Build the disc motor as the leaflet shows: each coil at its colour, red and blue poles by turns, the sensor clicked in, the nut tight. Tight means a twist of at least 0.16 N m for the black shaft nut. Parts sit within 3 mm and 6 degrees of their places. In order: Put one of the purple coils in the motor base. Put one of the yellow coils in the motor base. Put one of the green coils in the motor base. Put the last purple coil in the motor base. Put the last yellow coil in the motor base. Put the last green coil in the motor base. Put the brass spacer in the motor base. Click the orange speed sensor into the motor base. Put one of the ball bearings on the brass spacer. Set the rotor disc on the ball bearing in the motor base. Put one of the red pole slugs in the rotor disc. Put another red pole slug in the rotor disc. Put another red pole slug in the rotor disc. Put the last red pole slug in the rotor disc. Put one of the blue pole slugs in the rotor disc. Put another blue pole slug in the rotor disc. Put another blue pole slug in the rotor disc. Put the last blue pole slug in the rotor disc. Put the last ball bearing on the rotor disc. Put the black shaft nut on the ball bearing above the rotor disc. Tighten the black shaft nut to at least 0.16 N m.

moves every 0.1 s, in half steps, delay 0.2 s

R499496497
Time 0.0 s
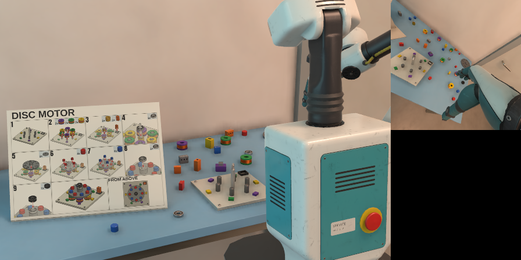C521 R582632639500600500462500592096t515488623i521606624m504606625r487607622l472604602e638551558

hold
Ri501500500r500489501l500498501
Ri502500500m501500500r500458494l502476507
Rm502500500r502436467l506446496
Rm502500500r503447447l507438468
Ri501500500r502475452l504460454
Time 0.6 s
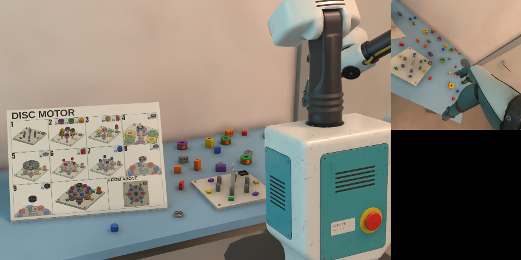C521 R582632639500600499462501592096t515488623i522605624m504606625r487580621l473591608e638550558

hold
Rl501500485
Rr500500498l501500497
Rl501500498
R501496498
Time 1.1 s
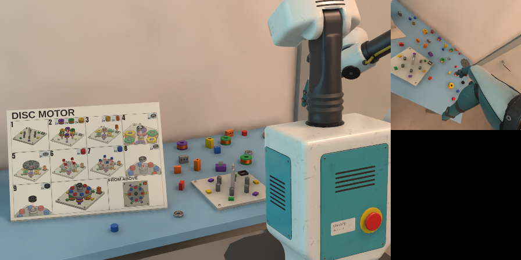C521 R582632639500600499462501592096t515488623i524605624m506606625r490540567l478539563e638550558

R504496500r500500499l500500498
R508496501503498499500l500500498
R515498501
R518498503503498499500
R522498504502498501500
R524500505503496499500
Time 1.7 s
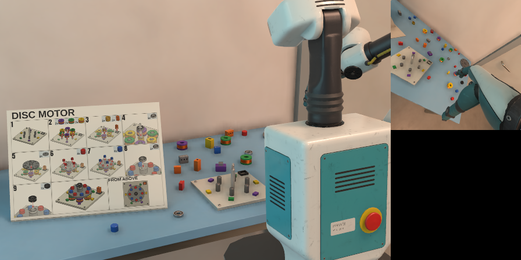C521 R584632639501600500461500592096t515488623i524605624m506606625r490540566l478539560e642553558

R526502505503496499500
R528504506503496499500
R528508506503496499500
R528510506503496499500
R528514504503494499500
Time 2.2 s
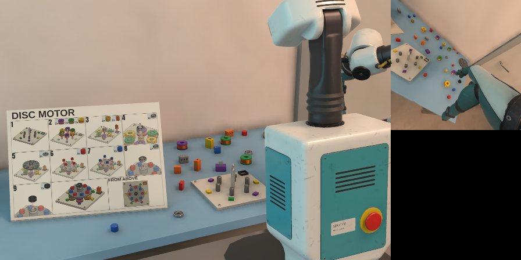C521 R591633641501600502458498591096t515488623i524605624m506606625r490540566l478539560e654565559

R528518504503494499500
R526522505503494499500
R522524504501494498500
R518526503501492498500
R514528503501492498500
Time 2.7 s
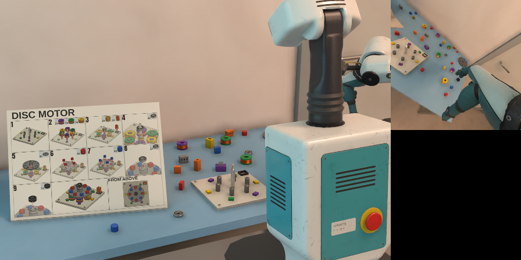C521 R599638643501600505454496588096t515488623i524605624m506606625r490540566l478539560e666587561

R508532503498492499500
R504534501498492499500
R498534499499492497500e496610511
R494532500498490499500e487604512
R490532498498490499500e482590513
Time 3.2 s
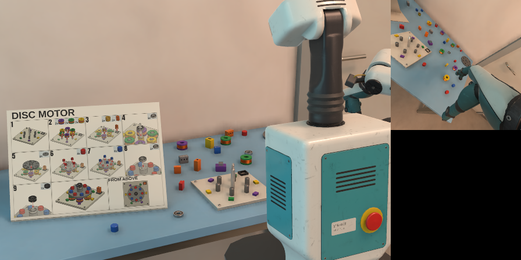C521 R603648644501600504447497585096t515488623i524605624m506606625r490540566l478539560e670611563

R488528498498490499500e479580509
R485530494498490499500
R482524496498490499500
R481522495498492499500
R482518497497492501500
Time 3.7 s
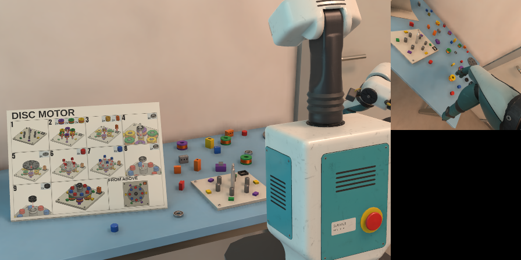C521 R601657644501600502439499580096t515488623i524605624m506606625r490540566l478539560e666635567

R482516496497492501500
R485512494498494499500
R487508495500496500500
R491504497
R494500498500498500500
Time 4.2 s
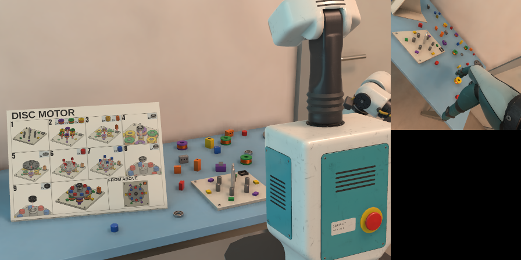C521 R597663643500600500434500575096t515488623i524605624m506606625r490540566l478539560e659648569

R496498499
hold
hold
hold
hold
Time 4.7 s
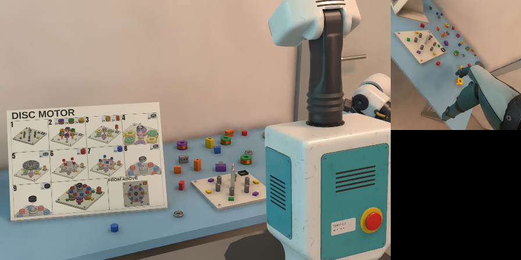C521 R595664643500600500433500574096t515488623i524605624m506606625r490540566l478539560e657651570

R497494497
R495492496
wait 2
R498498499t500501500i500499500m500499500
R496500511500504500500t500512501i500485501m500488500
R493502530500510500500i500485501
R486508550500516500500t500514501i500487500m500488500
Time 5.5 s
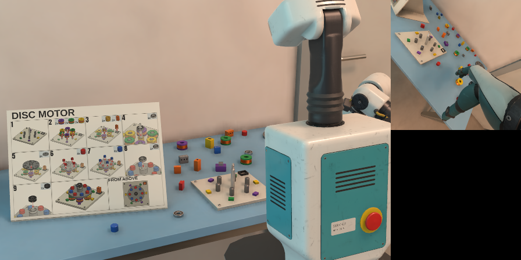C521 R595663643500600500433500574096t515488623i524605624m506606625r490540566l478539560e656651570

R481514568501522498500t500511500i500489500m500488500
R476518583501526498500t500512500i500489500m500488500
R473520595501528498500t500506500i500495500m500488500
R474520599501530498500t500505500i500496500m500495500
R475520597501532498500t500504500i500498500m500496500
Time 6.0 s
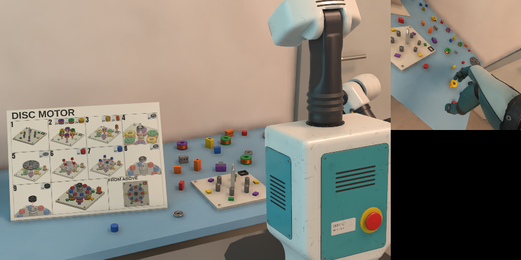C521 R592667658500600500445500584064t515507624i524584625m506587625r490540566l478539560e628668581

R475520597503532499500
R475518597503530497500i500498500m500497500
R477516590503528497500t501512499i500493500m500493499r500501498l501500498
R479516584503528499500t500504500i500498500m500498500r500501500l501500499
R484514573503524499500t500499500i500501500m500502500r500500501
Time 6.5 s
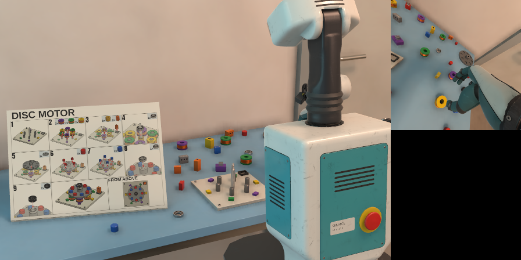C521 R585673685499600499471501596052t515513624i524579625m506579625r490540566l478539560e599662593

R486510561503520497500i500504500
R488508551505518498500
R491512537504514500500
R497518520
R499516508
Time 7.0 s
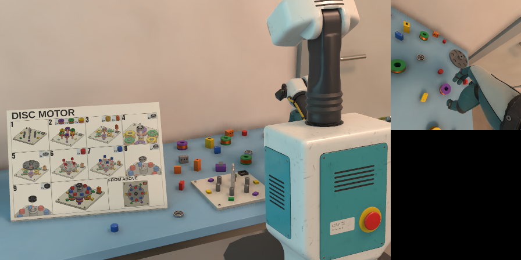C521 R580678704500600499490501600050t515515624i524579625m506579625r490540566l479539559e585644602

hold
hold
R501496496500502500500
hold
R500494496
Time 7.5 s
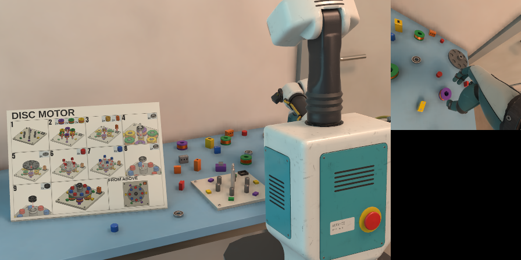C521 R579681708500600500493500600051t515514624i524579625m506580625r490540566l479539559e584638604

hold
hold
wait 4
R500496494
hold
hold
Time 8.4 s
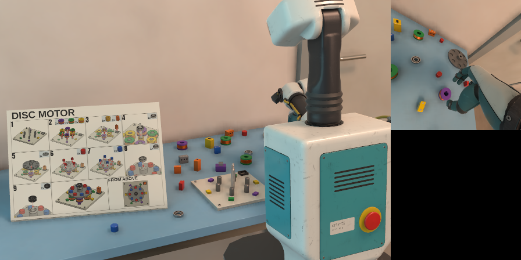C521 R579681708500600499494501600051t515514624i524579625m506580625r490540566l479539559e584638604

R500494494
hold
hold
R500496496
hold
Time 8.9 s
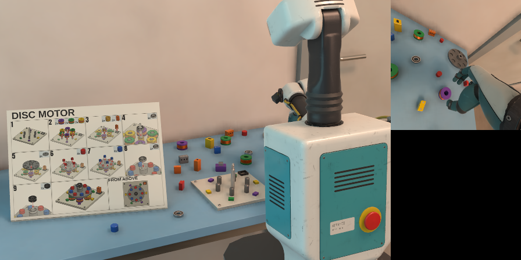C521 R580681708500600499494501600051t515514624i524579625m506580625r490540566l479539559e584639604

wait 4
R498512495
R498528495
R498538495
R498534495503500499500
R498530495
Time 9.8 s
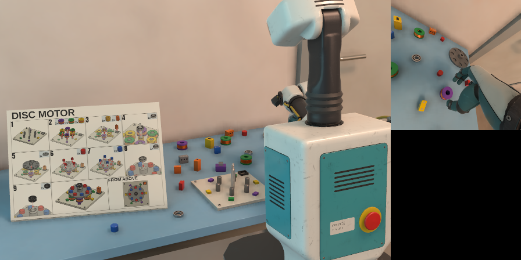C521 R579685708500600499494501600051t515514624i524579625m506580625r490540566l479539559e584639604

R498526493
R500512496
hold
hold
Rt500507500i500494500m500494500
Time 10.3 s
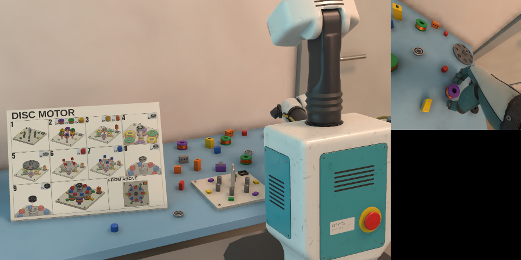C521 R579693708501600500494500600051t515514624i524579625m506580625r490540566l479539559e583640603

Rt500513500i500488500m500488500
Rt500512500m500488500
Rt500504499i500498499m500498499r500500499
Rt501509498i499497499m500498499r500500497l500500498
Rt501515496i499495498m500496497
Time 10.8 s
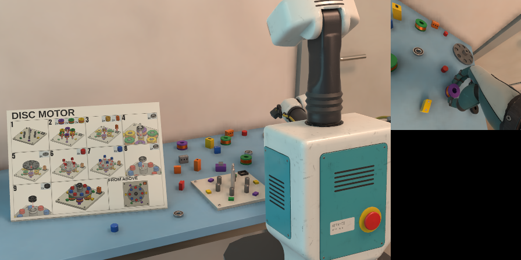C521 R579693708501600500494500600032t515523625i524570626m506570626r490540566l479539559e583639603

Rt501514497i499493499m500494498r500500497l501500497
Ri499492498m500493498r500500497
Rl501501497
Rt501513497i499492498m500492498r500500497
Rt501514497r500500497l500500498
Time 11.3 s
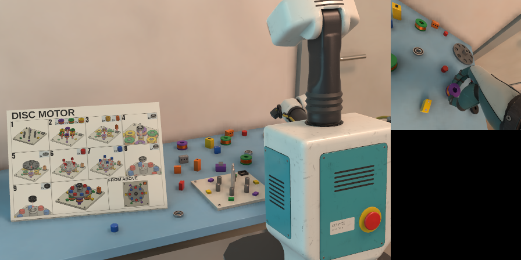C521 R579693708501600500494500600030t515526624i523570625m506571625r490540563l479539556e583639603

Rl500500498
Rt501515496i499492499r500501497l500500498
R498494493
hold
R499494491r500501499l500501499
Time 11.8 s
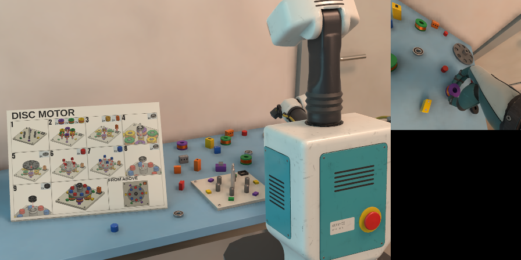C521 R579693708501600500494500600030t515525624i523570625m506570625r490540558l479540553e583639603

hold
hold
Rt500515496r499501499l500501499
R500484496
R500468496
R496452492
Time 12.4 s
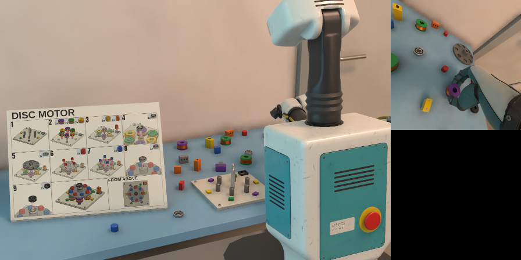C521 R579693707501600500494500600029t515526624i523570625m506570625r490541557l478541551e583641603

R493448489
R484444481
R469436469
R457442461500486500500
R451460458497462501500
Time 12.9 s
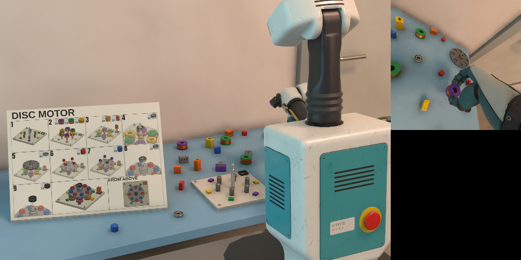C521 R578682706501600501494500600029t515526624i523570625m506570625r490542556l478542551e583643602

R445478452497446501500
R434488441499444502500
R421496432499444502500
R415496430497446501500
R414496427497446501500
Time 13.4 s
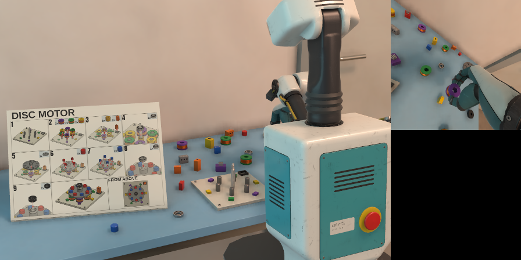C521 R564674694500600500462500593029t515526624i523570625m506570625r490542556l478542551e582652598

R417496431497448501500
R416498428497448501500
R415496430499448502500
R417498431499448502500
R422498435497448501500
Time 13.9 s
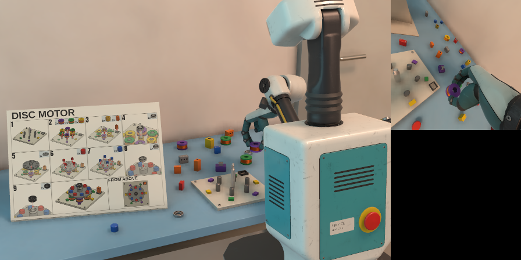C521 R542674676500600499423500564029t515526624i523570625m506570625r490542556l478542551e575658592

R434498443497450501500
R446498455499454502500
R458500463499464502500
R461502466497476501500
R464510470498488499500
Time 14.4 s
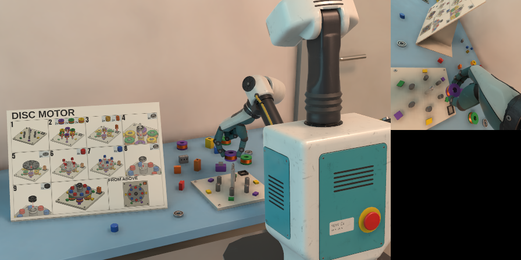C521 R523674661499600498403500523029t515526624i523570625m506570625r490542556l478542551e565658589

R474522478500496500500
R485530484
R495532492
R499524497
hold
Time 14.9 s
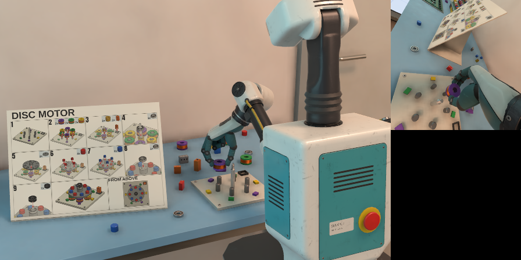C521 R515679654499600497401500511029t515526624i523570625m506570625r490542556l478542551e561659586

hold
hold
Rt502515496r500501499
hold
R500498500
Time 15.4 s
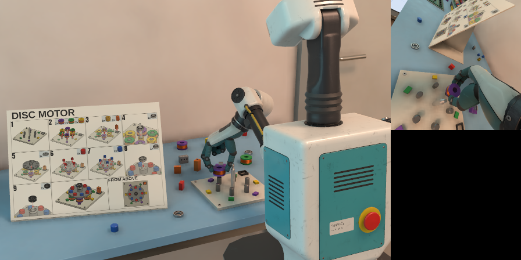C521 R515683654499600497401499511029t515526624i523570625m506570625r490542556l478542551e561661585

hold
hold
R499496497
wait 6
R500498496
R500502496
R500506496
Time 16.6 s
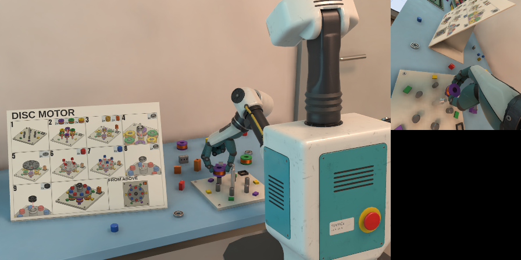C521 R515683655499600497401499511029t515526624i523570625m506570625r490543556l478542551e561661585

R499506497
R499506497
R499504497
R499506497
R499506497
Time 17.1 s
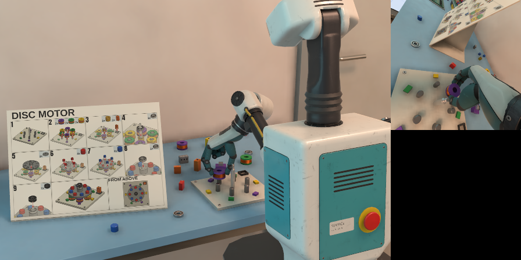C521 R515686654499600497401499511029t515526624i523570625m506570625r490543556l478542551e562661584

R499506497
R499506497
R499506497
R499506497
R500506496
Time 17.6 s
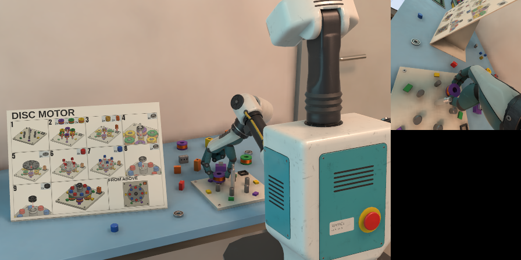C521 R515688654499600497401500511029t515526624i523570625m506570625r490543556l478542551e562662584

R500506496
R499506497
R499504497
hold
hold
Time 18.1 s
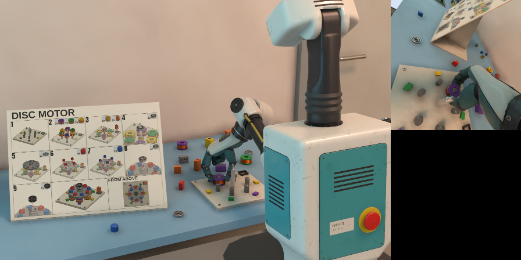C521 R515691654499600497401500511029t515526624i523570625m506570625r490543556l478542551e562663583

Rt500507498i500496499m500497499
Rt500499500i500499500m500499500
Rt500498500i500502500m500502500
Rt500497500i500504500m500504500
hold
Rm500502500
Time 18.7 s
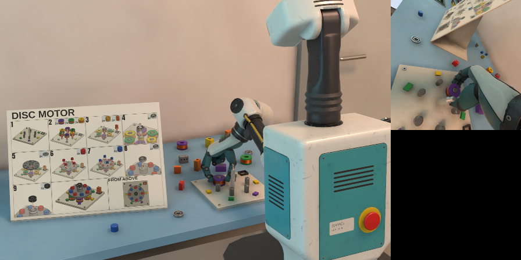C521 R515691654499600497401499511033t515523624i524571626m506571625r490543556l478542551e562663583

Rt500498500i500501500r500499502l500499501
Rr500498506l501498505
Rr500499505l500498504
Rr500498504l501499506
Rr500499505
Rr500499505l501500504
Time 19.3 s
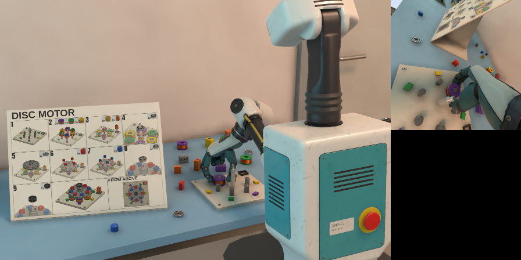C521 R515691654499600497401499511039t515520624i524574625m506574625r490541560l478540554e562663583

R499494497r500501503l500500502
Rr500500502
Rr500500501l500500501
hold
hold
